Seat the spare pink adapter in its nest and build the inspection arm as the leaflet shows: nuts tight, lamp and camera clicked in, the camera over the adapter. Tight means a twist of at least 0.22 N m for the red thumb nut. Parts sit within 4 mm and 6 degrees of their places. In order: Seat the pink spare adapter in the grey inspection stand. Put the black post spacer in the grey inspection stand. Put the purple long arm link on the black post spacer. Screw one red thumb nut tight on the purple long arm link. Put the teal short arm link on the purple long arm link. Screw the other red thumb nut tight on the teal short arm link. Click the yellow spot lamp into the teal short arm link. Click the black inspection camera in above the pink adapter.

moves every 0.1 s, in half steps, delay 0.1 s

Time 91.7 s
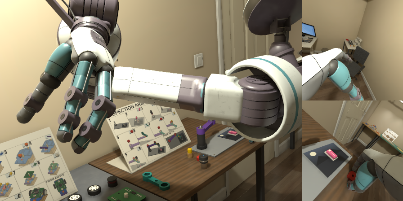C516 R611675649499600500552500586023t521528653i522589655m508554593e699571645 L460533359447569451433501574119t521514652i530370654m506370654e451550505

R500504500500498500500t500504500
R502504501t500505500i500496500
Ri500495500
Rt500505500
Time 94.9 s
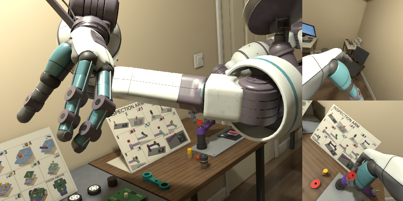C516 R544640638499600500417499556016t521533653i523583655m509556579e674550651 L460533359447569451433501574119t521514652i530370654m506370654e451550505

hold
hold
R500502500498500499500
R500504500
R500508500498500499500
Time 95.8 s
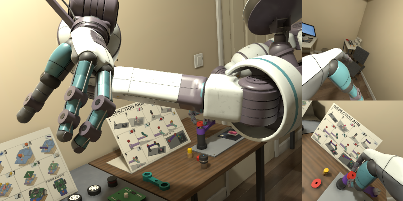C516 R544643638500600499417500556016t521533653i523583655m509556579e674551652 L460533359447569451433501574119t521514652i530370654m506370654e451550505

R500510500
R500510500
R500508500
R500508500
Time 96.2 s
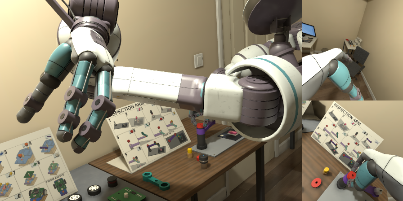C516 R544645638500600499417500556016t521533653i523583655m509556579e673551652 L460533359447569451433501574119t521514652i530370654m506370654e451550505

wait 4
R500504500
hold
hold
R503506499t500504499i500496499
R505508498t501500500i500499500
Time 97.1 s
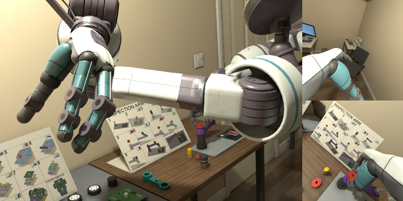C516 R544645638500600499417500556016t521533653i523583654m509556579e673552652 L460533359447569451433501574119t521514652i530370654m506370654e451550505

R506510496501500498500t500499500i500501500
R509510495
R509508495t500498500i500499500
R514506497t500498500i500499500
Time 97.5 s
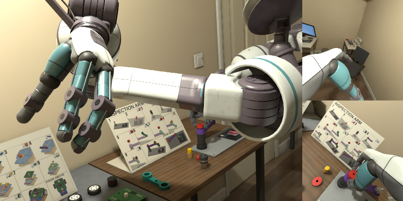C516 R545647637500600500417500556019t521532653i522588655m509556579e674552652 L460533359447569451433501574119t521514652i530370654m506370654e451550505

R538504507t500494500i500501499m500500501
R561504514t500491500i500504499m500499506
R567504490i500500499m500498509e563506482
R552502456i500497499m500498509e541502489
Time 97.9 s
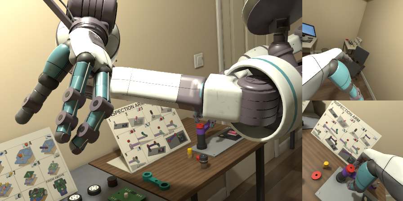C516 R555647638500600500417500556032t521524653i521598655m509554584e685554649 L460533359447569451433501574119t521514652i530370654m506370654e451550505

R512500434i501495499m500500507
R470500430i501493500m500501505
R437502458i500498500
R428504503i499503501
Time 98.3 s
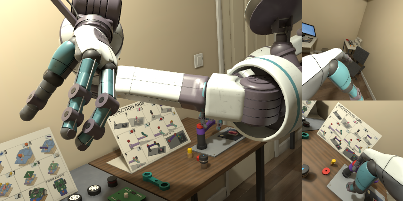C516 R553647627500600500417500556028t521522653i522588654m509554592e678554651 L461533359447569451433500574119t521514652i530370654m506370654e451550505

R452502545i499505501m500500501e460486508
R491502565i499505501
R532500558
R561500535
